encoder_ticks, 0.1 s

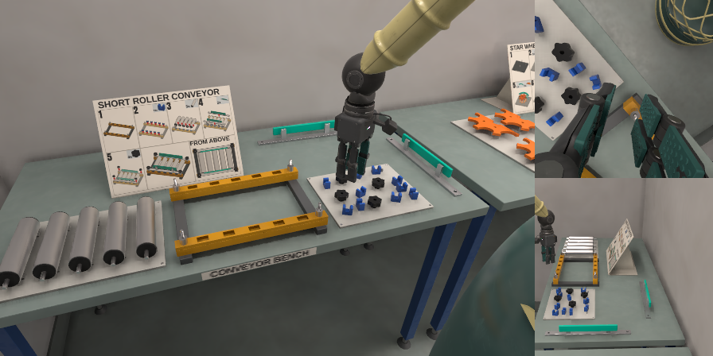R joints 154 9 13 120 -22 -39 4, 624 -164 190, -1 0 -100, -37 93 0, 30. Torso joints 605. Base. Camera 67 340 659, 74 -37 -56, -45 -89 -2
3804,2152,2201,3409,1796,1599,2094,30,605,0,0,2048

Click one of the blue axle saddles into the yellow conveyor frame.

3730,2184,2195,3398,1700,1650,1965,30,605,0,0,2048
